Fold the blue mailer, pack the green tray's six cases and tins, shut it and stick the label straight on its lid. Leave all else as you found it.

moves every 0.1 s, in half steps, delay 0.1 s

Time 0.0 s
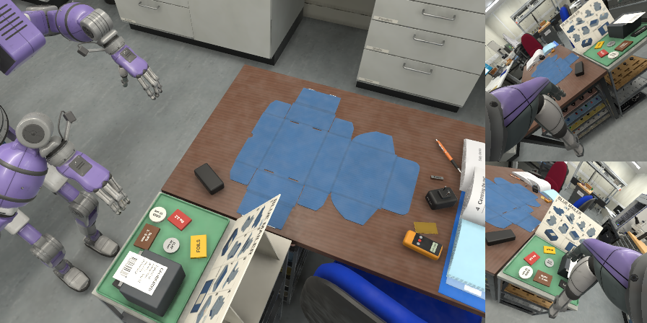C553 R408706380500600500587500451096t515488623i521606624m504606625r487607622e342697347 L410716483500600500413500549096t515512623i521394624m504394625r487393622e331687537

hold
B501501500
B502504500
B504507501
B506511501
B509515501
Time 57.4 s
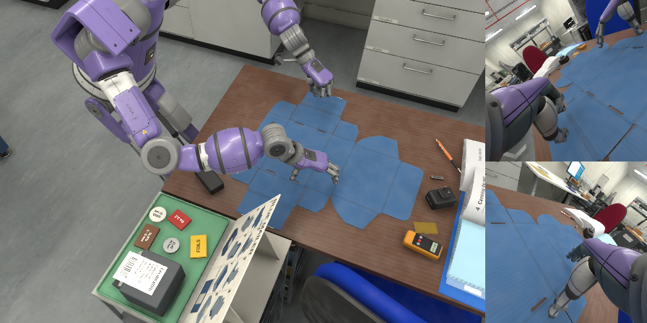C553 R543745415507600500600493499096t515488623i521605624m504607626r487607621e441701404 L557744492513598488429517568005t499480621i520464572m506457575r490459566e504685584

R496500431498534498500 L544504465504504502500
R498502427498536498500 L545506463504502502500
R502506430498536498500 L545508463504502502500
R502510436498534498500 L546512465504502504500
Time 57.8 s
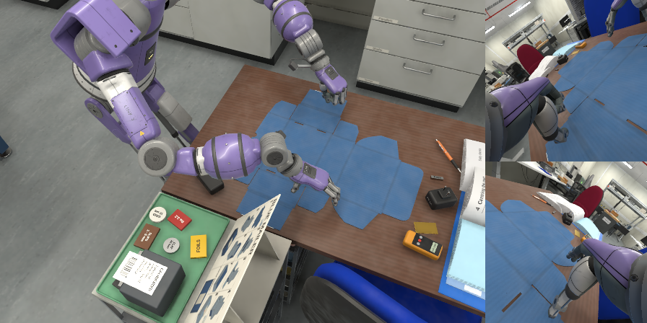C553 R542746400508600498596492473096t515488623i521605624m504607626r487607621e440701404 L566745485510599490430514571005t499480621i520464572m506457575r490459566e511686574

R501510440498534498500 L548512465504504504500
R500510446498536498500 L548518465505504505500
R501512458500536498500 L544526469505504505500
R499524474500530500500 L533536480505504505500
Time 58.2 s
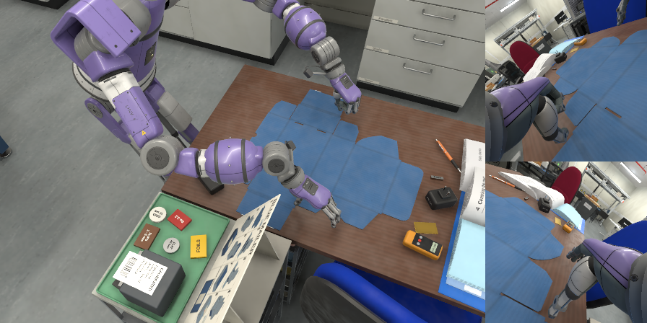C553 R542748388509600495586490450096t515488623i521605624m504607626r487607621e441702405 L576748478506600493432509573005t499480621i520464572m506457575r490459566e516686561

R500532486498524500500 L519542490506504503500
R501522494 L508528497
R500510498 L502512498500500500500
hold
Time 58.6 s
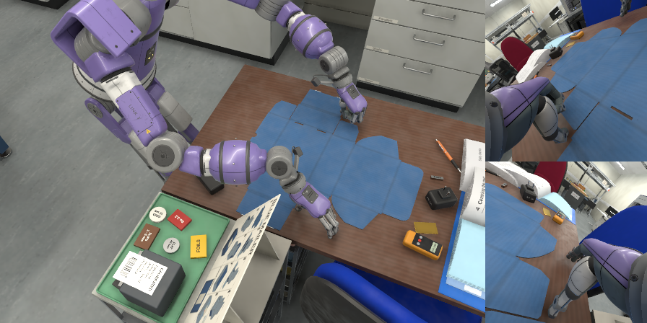C553 R542753385508599494578490438096t515488623i521605624m504607626r487607621e444703409 L580755476504600496434505575005t499480620i520464572m506457575r490459566e517688551

R500500502500500500500 Lt500499500
R500500500
R500504500e500496496 L500502500
R500506500 L500504500t501498499
R500504498
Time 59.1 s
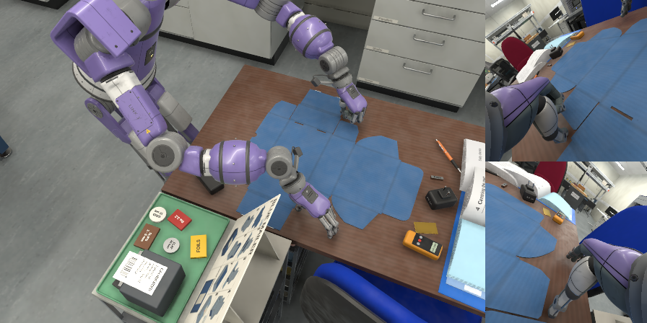C553 R542753385508599494578490439096t515488623i521605624m504607626r487607621e444703409 L580755476504600496433505574005t499480620i520464572m506457575r490459566e517688551

Lt501498500
hold
R500500500
R500500502 L500504502t501499500
R497500510 L493502507
